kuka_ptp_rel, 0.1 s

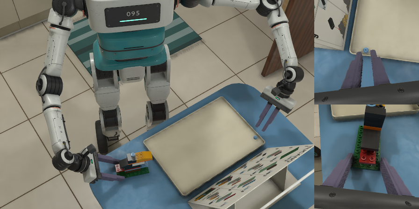R joints 45 21 -34 47 -94 82 -93, 549 -124 17, -5 73 -68, 100 7 0, 62. L joints 65 80 -90 76 -58 52 -70, 469 485 65, 31 -38 -87, -77 -64 0, 19. Torso joints 400. Base. Camera 1241 -133 1462, -56 12 -82, 18 98 3

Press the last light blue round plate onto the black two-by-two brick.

R: PTP_REL {A1 0.00, A2 0.12, A3 0.02, A4 0.36, A5 0.02, A6 0.11, A7 0.29}
R: GRIP(52.5)
L: PTP_REL {A1 1.95, A2 -1.09, A3 -2.79, A4 -0.01, A5 -0.15, A6 -1.33, A7 1.07}
L: GRIP(29.0)
SET_torso({t1 -1.7})
